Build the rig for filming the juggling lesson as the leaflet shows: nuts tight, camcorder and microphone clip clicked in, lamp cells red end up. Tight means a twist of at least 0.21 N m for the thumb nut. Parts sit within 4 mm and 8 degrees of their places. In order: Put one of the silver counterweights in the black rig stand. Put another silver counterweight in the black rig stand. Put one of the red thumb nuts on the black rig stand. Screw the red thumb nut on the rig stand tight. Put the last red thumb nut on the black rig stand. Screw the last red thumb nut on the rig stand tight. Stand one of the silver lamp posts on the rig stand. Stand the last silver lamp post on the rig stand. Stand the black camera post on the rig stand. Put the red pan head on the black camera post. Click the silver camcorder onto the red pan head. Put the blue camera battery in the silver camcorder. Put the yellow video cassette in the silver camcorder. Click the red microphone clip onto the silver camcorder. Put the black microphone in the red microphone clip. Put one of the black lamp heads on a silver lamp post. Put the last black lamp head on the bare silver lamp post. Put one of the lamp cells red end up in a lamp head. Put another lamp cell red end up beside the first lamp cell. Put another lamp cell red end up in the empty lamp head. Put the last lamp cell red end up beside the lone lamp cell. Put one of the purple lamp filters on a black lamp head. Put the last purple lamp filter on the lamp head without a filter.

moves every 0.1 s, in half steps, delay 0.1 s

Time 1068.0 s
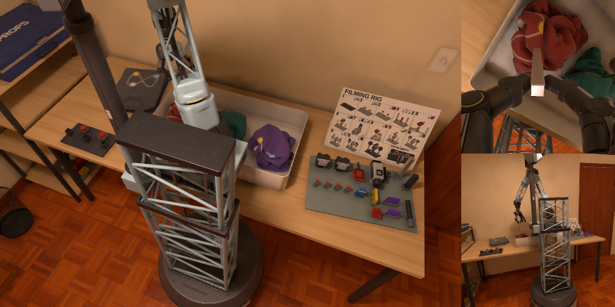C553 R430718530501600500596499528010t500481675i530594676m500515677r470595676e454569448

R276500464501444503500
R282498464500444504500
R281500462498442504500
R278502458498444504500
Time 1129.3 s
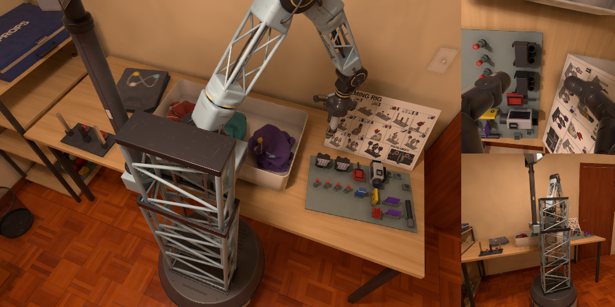C553 R610736465499600501525500597068t500453675i530625657m500544678r470625657e537579440

R650520386
R621556409
R589590438
R548610470
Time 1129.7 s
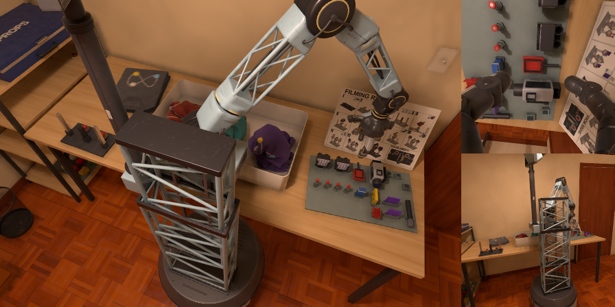C553 R638743444498600501525500597068t500453675i530625657m500544678r470625657e556590431

R519610487
R500596496
R497580501
R496560503
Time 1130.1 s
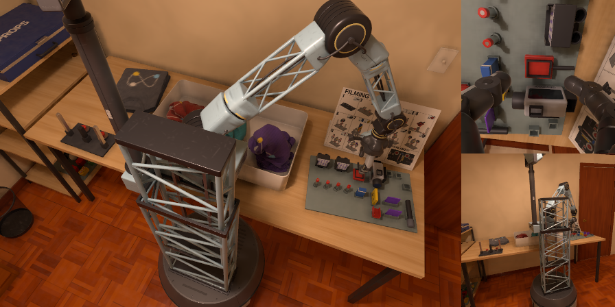C553 R643764441499600500525500597068t500453675i530625657m500544678r470625657e570603431

R498542504
R498520504
hold
R499500502
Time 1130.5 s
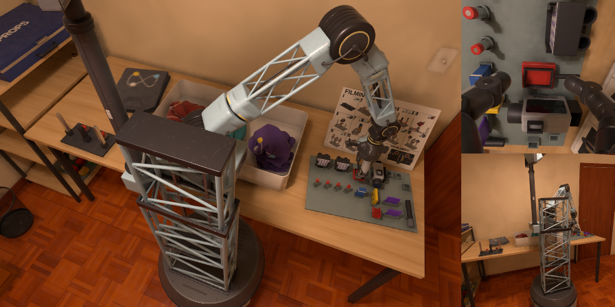C553 R642772441500600500525500597068t500453675i530625657m500544678r470625657e575609432

hold
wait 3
R497498501
hold
hold
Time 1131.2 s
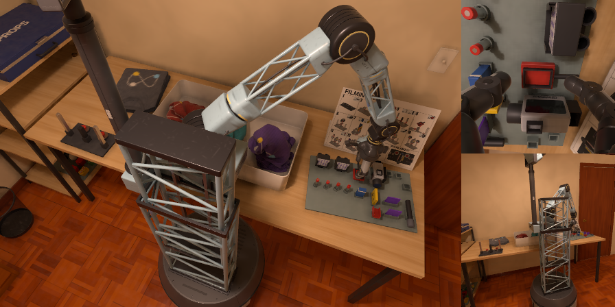C553 R642772441500600500525500597068t500453675i530625657m500544678r470625657e575609432

R500500500
hold
R500502500
R500504500
R502510501
R503514499
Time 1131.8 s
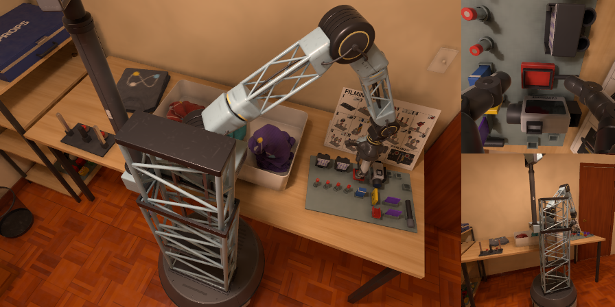C553 R642772441500600500525500597068t500453675i530625657m500544678r470625657e575609432

R503520499502498501500
R503524499503498499500
R503528499
R501528498503500499500
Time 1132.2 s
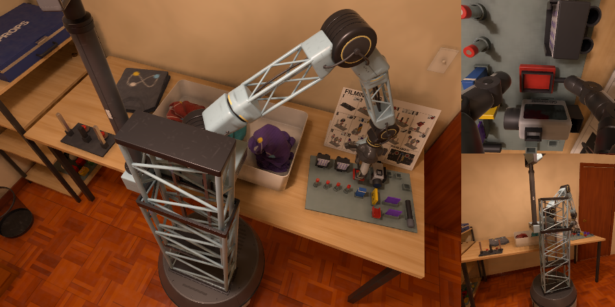C553 R643776441500600501524499597068t500453675i530625657m500544678r470625657e577612431

R501528498
R501528498
R501526503
R499522502
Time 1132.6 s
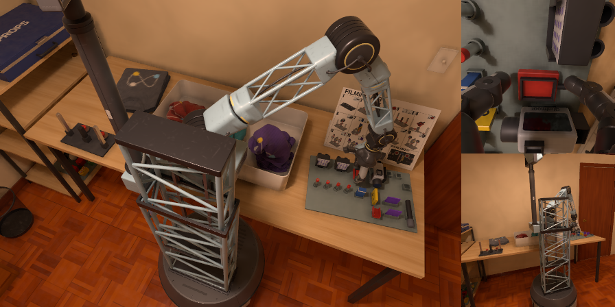C553 R643782441500600502524498597068t500453675i530625657m500544678r470625657e580616430

R498516499
R498510499
R499506502
hold
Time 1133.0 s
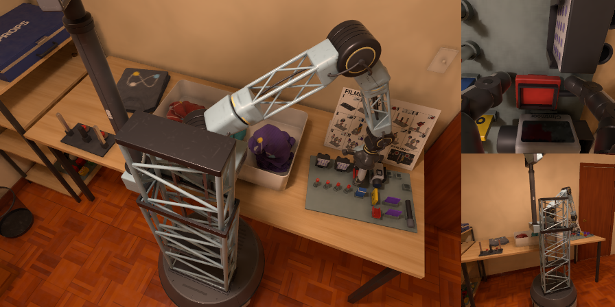C553 R643785441500600502524498597068t500453675i530625657m500544678r470625657e582618430

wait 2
Rt500503500m500497500
Rt500505500m500495500
R500498500
Rt500505500m500495500
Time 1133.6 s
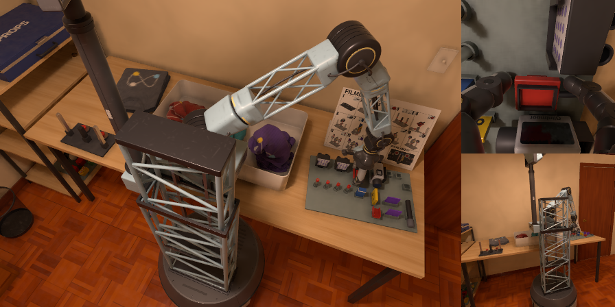C553 R643786441500600502524498597064t500455675i530625657m500542678r470625657e582619430

Rt500504500m500495500
Rt500505500m500495500
Rm500495500
Rm500495499
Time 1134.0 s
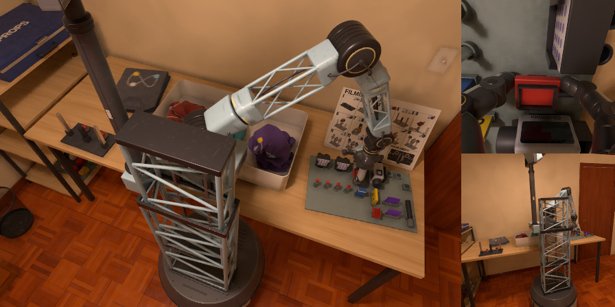C553 R643786441500600502524498597053t500460676i530625657m500537678r470625657e582618430

Rt500509498i500495505m500484496r500497503
R500498500t500517496i500493506m500474492r500493506
R500496500t500519495i500493506m500471491r500491508
R501492498t500521495i500492506m500471491r500492506
R501488498i500492506r500492506
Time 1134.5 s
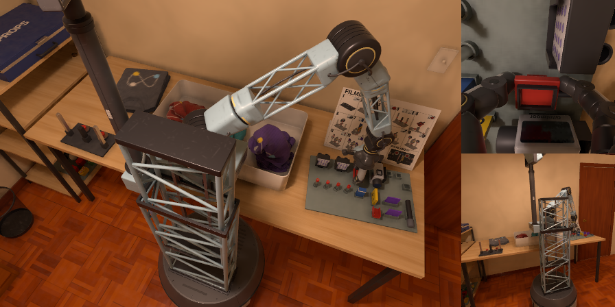C553 R643785441500600502524498597050t500461675i530619662m500534677r470619662e582618430

R501484498i500492506r500494505
R498478499t500520495i500492505
R497470501i500492505r500499500
R499460502i500494504r500498501
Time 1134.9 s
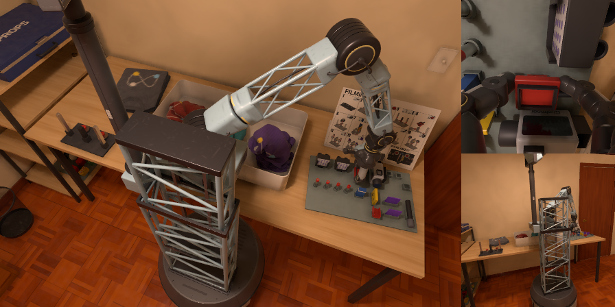C553 R643782441500600502524498597050t500462675i530609669m500535677r470609670e580616430

R501446503i500494503r500495503e474466503
R502438501i500496502r500494503
R500450500
R501470498i500497501r500496502
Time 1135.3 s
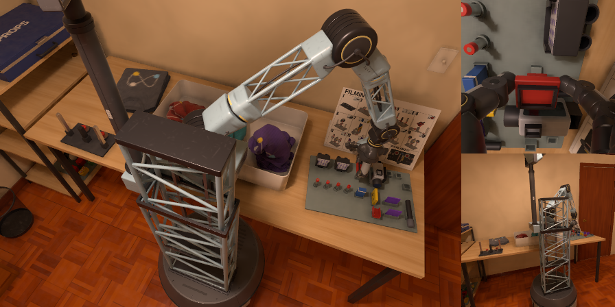C553 R643772441500600502524498597050t500462675i530601674m500535677r470604672e575609430

Rr500495502
R502496501i500497501r500495502
Ri500496501r500496502
Ri500497501r500497501
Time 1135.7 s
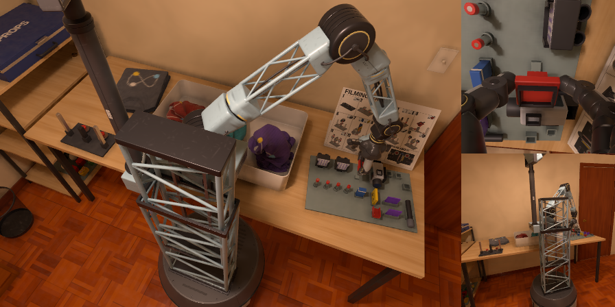C553 R643768441500600502524498597050t500462675i530597675m500535677r470597675e574607429

hold
R498488499
R498474499
R496456500
R492440503
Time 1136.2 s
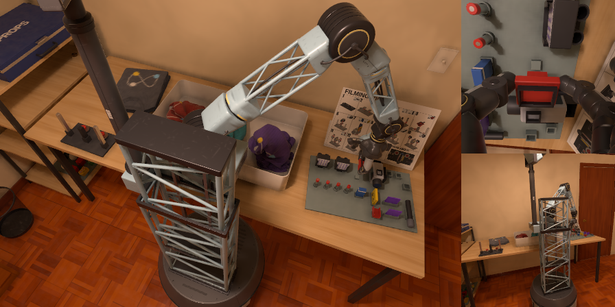C553 R643766441500600502524498597050t500462675i530595676m500535677r470594676e572606429

R485420508
R475402515
R459390531
R436390551
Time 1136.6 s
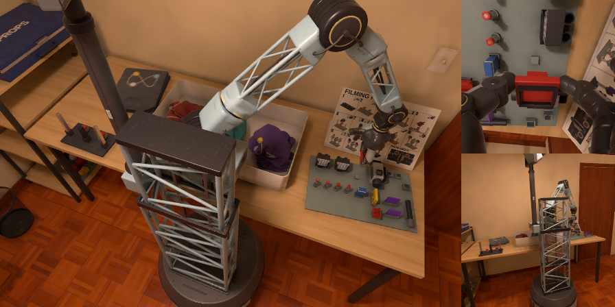C553 R640751443500600503524497597050t500462675i530595676m500535677r470594676e563596429

R398414578
R368444596500500500500
R350470606498502499500
R349484607499502497500
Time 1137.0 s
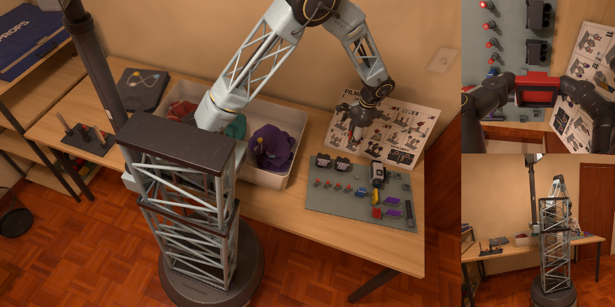C553 R622733457501600503524497597050t500462675i530595676m500535677r470594676e543581433

R353492598499502497500
R360494588499502497500
R366496580
R370498573498502499500
